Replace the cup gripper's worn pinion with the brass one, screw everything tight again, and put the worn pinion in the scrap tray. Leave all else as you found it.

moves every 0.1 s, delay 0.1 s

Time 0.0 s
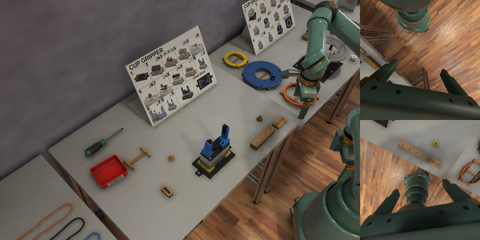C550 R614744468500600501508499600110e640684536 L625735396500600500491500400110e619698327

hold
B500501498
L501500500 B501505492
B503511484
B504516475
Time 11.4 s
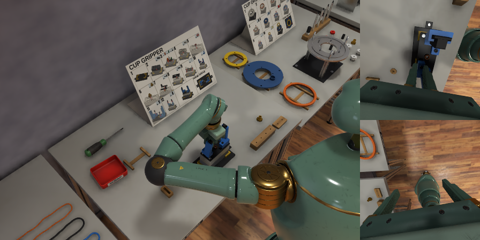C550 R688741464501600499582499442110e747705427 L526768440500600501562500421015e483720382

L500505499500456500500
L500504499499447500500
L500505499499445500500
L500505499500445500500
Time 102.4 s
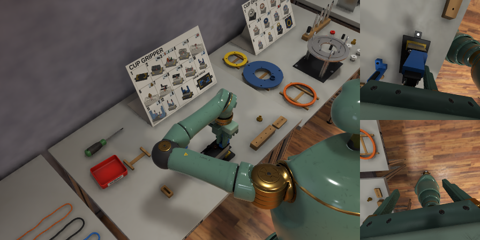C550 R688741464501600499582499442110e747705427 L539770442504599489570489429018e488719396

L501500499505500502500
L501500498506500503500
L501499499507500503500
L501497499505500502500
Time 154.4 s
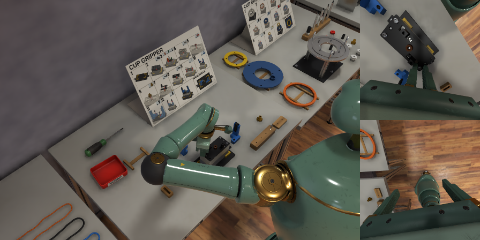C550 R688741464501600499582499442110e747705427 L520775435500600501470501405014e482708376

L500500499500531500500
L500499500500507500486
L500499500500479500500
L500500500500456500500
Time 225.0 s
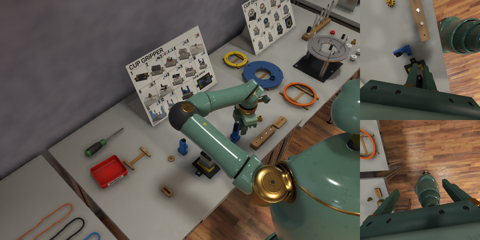C550 R688741464500600499582499442110e747705427 L559764453500600500512500401015e501695414

L482498491500552501500
L482497491500552500500
L485498492500545500500
L488500493500537500500
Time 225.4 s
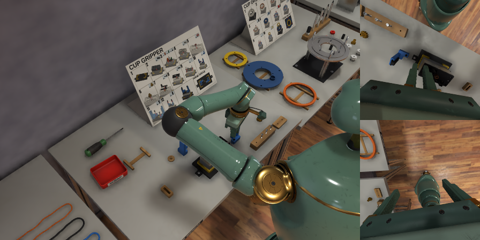C550 R688741464500600499582499442110e747705427 L550764450500600501439501421015e496692406

L489501494500534500500
L489502495500531501500e496496491
L493505497500519501500e499496496
L498509498500506500500e500503501
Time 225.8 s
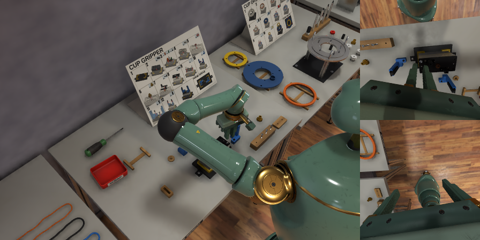C550 R688741464501600499582499442110e747705427 L546765448500600501409501459015e494691401

L500510499500501500500
L500508499
L500505499
L500501500
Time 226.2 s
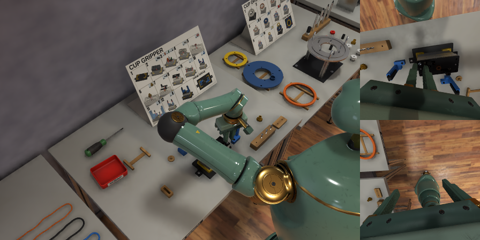C550 R688741464501600499582499442110e747705427 L546769447500600501408500461015e493693402

hold
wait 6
L500503500
L499508500
L499511500
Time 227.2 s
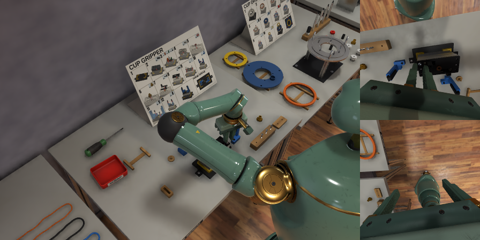C550 R688741464501600499582499442110e747705427 L546769448500600501408500461015e493693402

L500512500
L500510500
L501506500
hold
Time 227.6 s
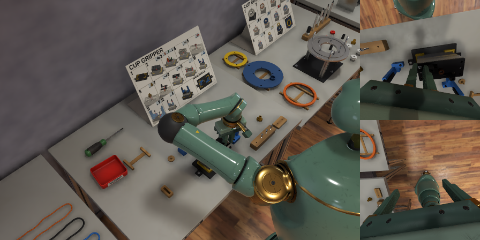C550 R688741464501600499582499442110e747705427 L545774448500600501408500461015e493696403

L500501499
hold
L500501499500496500485
L500501499500477500500
L500501499500457500500
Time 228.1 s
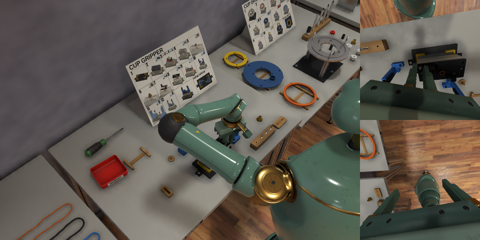C550 R688741464501600499582499442110e747705427 L545775448500600501409500459015e494696404

L501501499500447499500
L501501499500445499500
L500501500500445500500
L500501500501447500500e498506499
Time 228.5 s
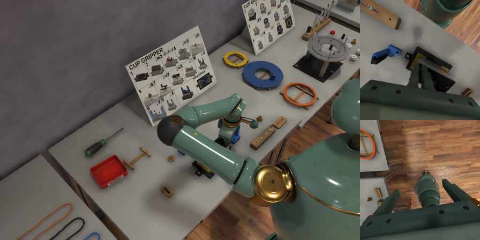C550 R688741464501600499582499442110e747705427 L545775447499600500461500408008e493699403

L500501500501446499500
L501501500501446499500
L501501500500447500500
L501501500500446500500
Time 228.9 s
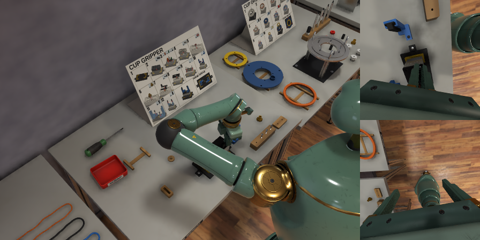C550 R688741464501600499582499442110e747705427 L546775447500600500541500409008e492703403

L501501500500446500500
L500501500500447500500
L500501500500447500500
L500501501501446500500e499507499
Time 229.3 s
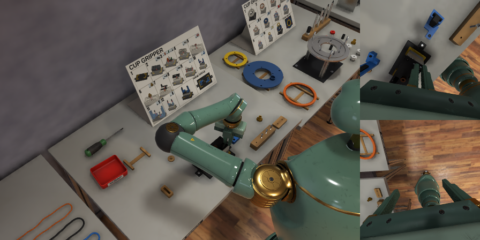C550 R688741464501600499582499442110e747705427 L546775447499600500595501469008e491707402

L500501501501446500500
L500501500500447499500
L500501500500446499500
L500501500500446500500
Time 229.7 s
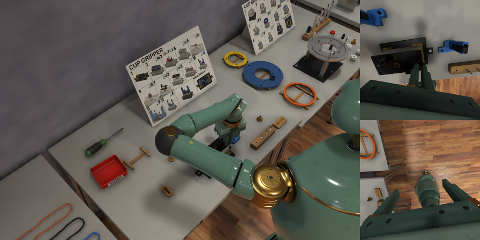C550 R688741464501600499582499442110e747705427 L546775447500600500587500549008e490711402

L500501500500447500500
L500501500500446500500
L500501500500447500500e500506500
L500501500500451500500
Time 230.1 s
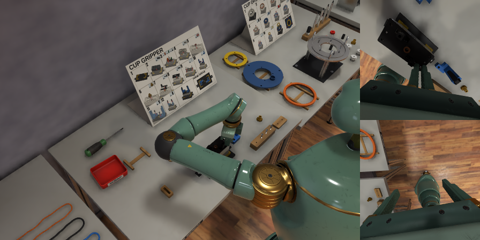C550 R688741464501600499582499442110e747705427 L546775447500600500522500598008e490715401

L500501500500469500500
hold
hold
L500502500500500500500
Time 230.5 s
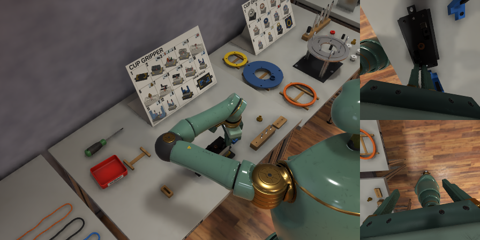C550 R688741464501600499582499442110e747705427 L546775448500600500474500597008e490717401

hold
L500502500500504500514
L500502500500524500506
L500502500500544500500
L499501500500553500500
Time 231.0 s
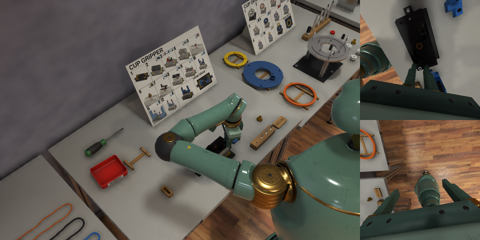C550 R688741464501600499582499442110e747705427 L546775448500600500489500599014e490716401

L498501500500555500500
L499501500500554500500
L500501500500554500500
L500501500500554500500
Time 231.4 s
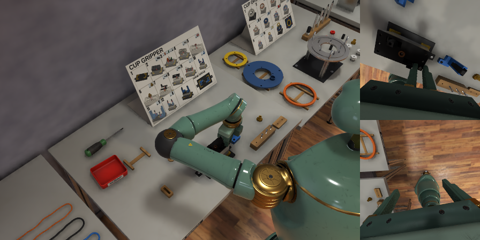C550 R688741464501600499582499442110e747705427 L546775447500600500565500576014e490712402

L500501500500553500500e501489501
L500501500500553500500
L499501500500554500500
L499501499500554500500
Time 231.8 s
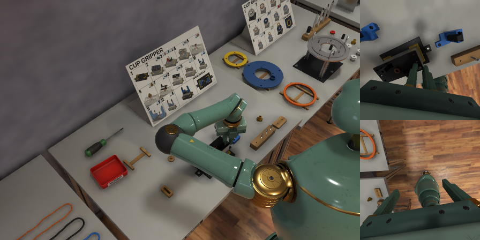C550 R688741464501600499582499442110e747705427 L546775447499600500600501503014e491708402

L500501499500553500500
L500501500500553500500
L500501500500555500500
L499501500500555500500
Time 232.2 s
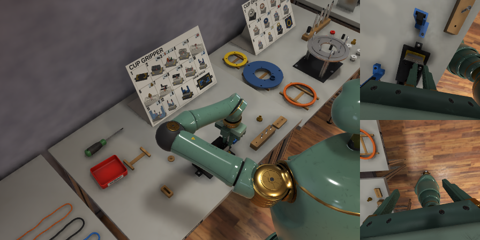C550 R688741464501600499582499442110e747705427 L546775447499600500570500429014e491704403

L499501499500553500500e502490501
L499501500500554500500
L499501500500554500500
L499501501500553500500
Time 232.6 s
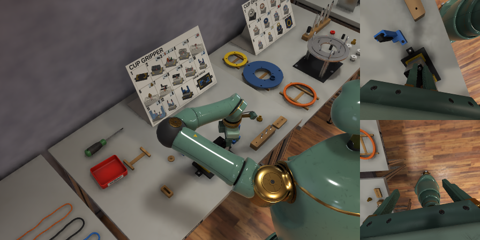C550 R688741464500600499582499442110e747706427 L546775447500600500493500400014e492700403

L499501500500554500500
L499501500500554500500
L500501500500550500500
L500501500500531500500e503493502
